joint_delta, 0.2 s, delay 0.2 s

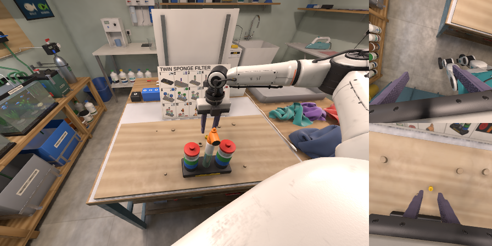R joints 103 62 -113 103 -86 78 62, 446 -336 933, -1 0 -100, -39 -92 0, 42. L joints 28 101 9 137 -54 106 -130, 231 335 1129, 0 0 -100, 0 -100 0, 128. Torso joints 402. Base. Head -29 44. Camera 142 -40 1375, 63 -34 -70, -48 -88 0

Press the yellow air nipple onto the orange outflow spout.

R487497498489490484494500 L499501500500500499500500
